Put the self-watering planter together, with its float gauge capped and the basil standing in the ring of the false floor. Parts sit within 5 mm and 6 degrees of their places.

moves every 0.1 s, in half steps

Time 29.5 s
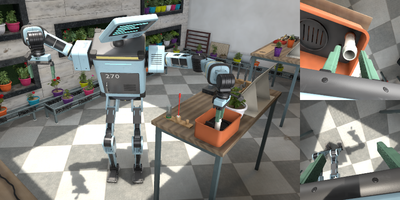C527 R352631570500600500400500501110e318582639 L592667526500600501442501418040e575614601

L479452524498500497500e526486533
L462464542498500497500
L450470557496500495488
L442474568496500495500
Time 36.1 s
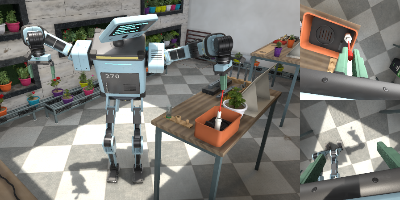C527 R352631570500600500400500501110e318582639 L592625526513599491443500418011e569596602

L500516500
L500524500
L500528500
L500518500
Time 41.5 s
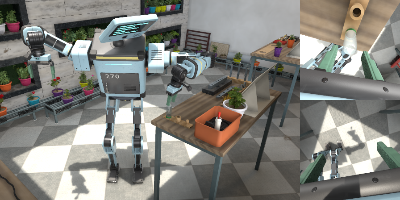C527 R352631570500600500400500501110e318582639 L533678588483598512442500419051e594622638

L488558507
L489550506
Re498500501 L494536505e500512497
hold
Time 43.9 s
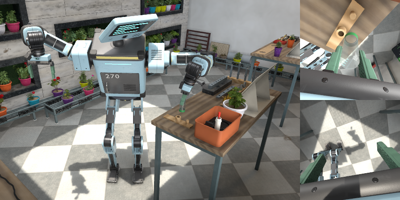C527 R352631570500600500400500501110e318582639 L551666569478598503470496405034e594620638

L567444433497470500500
L564442432496468498500
L564442429496468498500
L568442429496470498500e485476461
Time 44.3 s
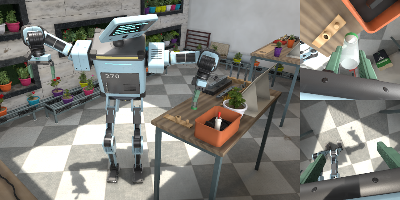C527 R352631570500600500400500501110e318582639 L565653554479598495493494400034e592615632

L568442429496470498500
L568444429494468499500
L568444429494466499500
L568452429496464498500
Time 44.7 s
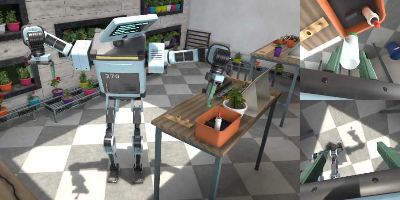C527 R352631570500600500400500501110e318582639 L580641538480597487518491402034e587608621

L565468431495464497500
L552500444495464497500
L538528460493468495500
L519548485487480493500
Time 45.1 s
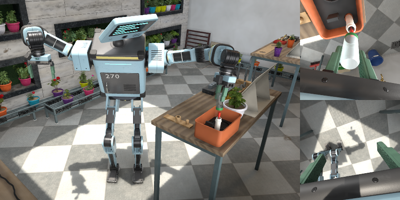C527 R352631570500600500400500501110e318582639 L590642528487597479541486410034e581605612

L502554503479494489500
L494550512478500492500
L493538511482500494500
L497522505
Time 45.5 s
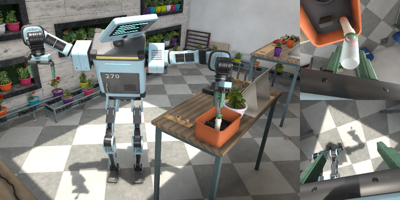C527 R352631570500600500400500501110e318582639 L589652530493594466541471413034e589612624

hold
hold
hold
L500504503
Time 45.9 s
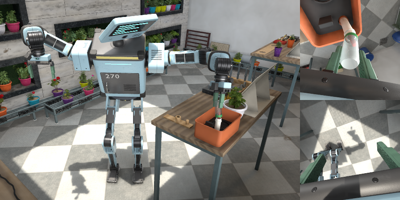C527 R352631570500600500400500501110e318582639 L589652530493594466541471413034e589612625

L498508504499500498500
L498508501
L500506500
L502504496
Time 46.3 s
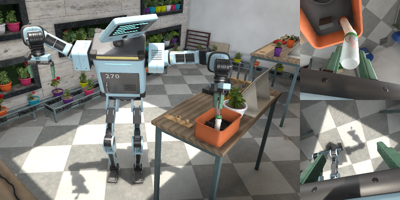C527 R352631570500600500400500501110e318582639 L589654530494593465540470413034e589613626

L504502492
L504502489501500502500
L504504492504500502500
L504504492511500504500
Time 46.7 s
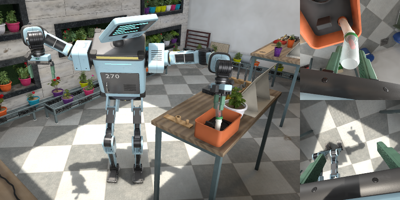C527 R352631570500600500400500501110e318582639 L590655528492594467541473413034e588612623

L504504492519500508500
L504508492527500512500
L504508492528500513500
L501504494517500509500
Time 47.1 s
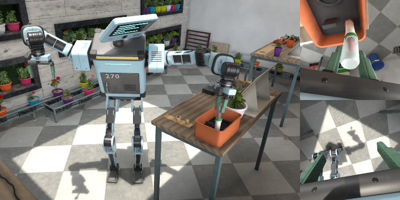C527 R352631570500600500400500501110e318582639 L590656526484598485542493410034e581609610

hold
hold
hold
hold
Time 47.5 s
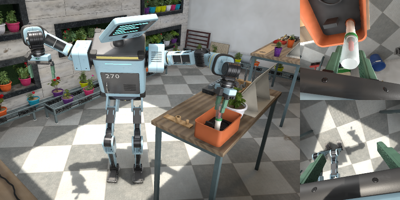C527 R352631570500600500400500501110e318582639 L590656527483598486542494410034e580609608

hold
L503506498507500502500
L503512495511500504500
L501516494510500503500
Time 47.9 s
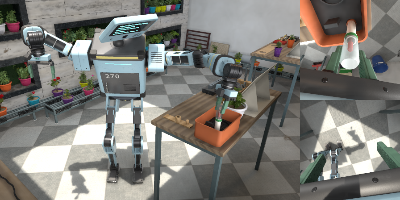C527 R351631570500600500400500501110e318582639 L591656526481598490542499409034e577610604

L500520497
hold
L503518500500500500500
L503510500
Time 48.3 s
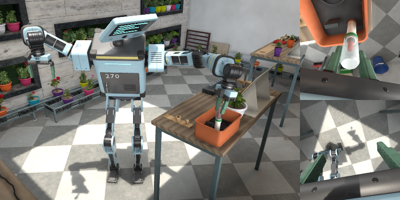C527 R351631570500600500400500501110e318582639 L590657526481598491542500409034e576610603

L502500499
L502494499
L500490500
L500490500
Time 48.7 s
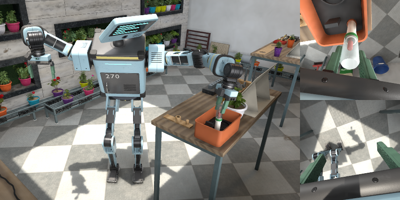C527 R352631570500600500400500501110e318582639 L591656526481598491542500409034e575609603

hold
hold
hold
L500508500
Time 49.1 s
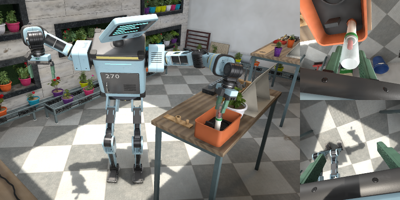C527 R352631570500600500400500501110e318582639 L591655526481598491542500409034e575609603

L500516500500500500514
L500512500500500500513
hold
hold
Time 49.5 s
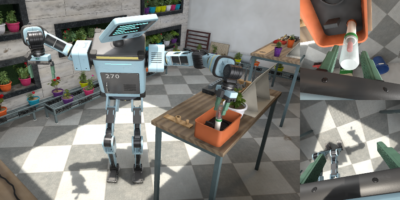C527 R352631570500600500400500501110e318582639 L591657526481598491542500409047e576610603

hold
hold
L505476503
L511452504
L511436507498496497500
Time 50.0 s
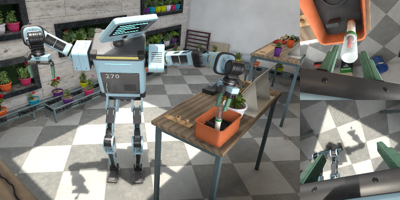C527 R352631570500600500400500501110e318582639 L592650526482598491543500410047e575608602

L510438513495492494500
L504456528494488492500e536488553
L497480538491484492500
L493490543490484490478
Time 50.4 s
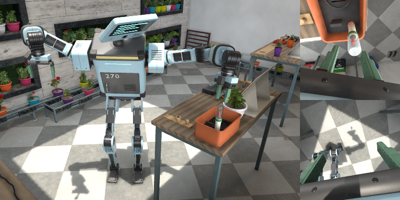C527 R352631570500600500400500501110e318582639 L592643533489598484551492415047e581605613

L487500551491484489500
L478514560491482489500
L473524567491482489500
L475532578490482487500
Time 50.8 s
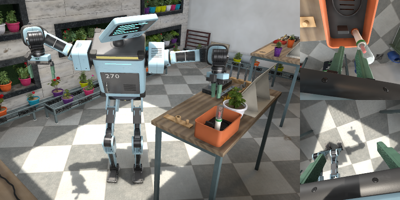C527 R352631570500600500400500501110e318582639 L588646546501597476561480423025e591611631

L481538586489480486500
L493542592490478485500
L504544593492478483500
L518544590494478482500
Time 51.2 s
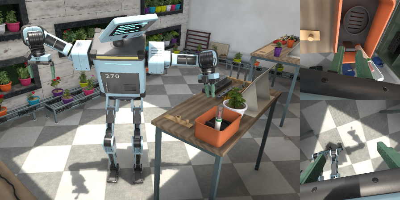C527 R352631570500600500400500501110e318582639 L587655566517594469569466436025e596628650

L531544588492478481500
L541542588492478481500e485572581
L548542587495478481500
L557540582496478482500
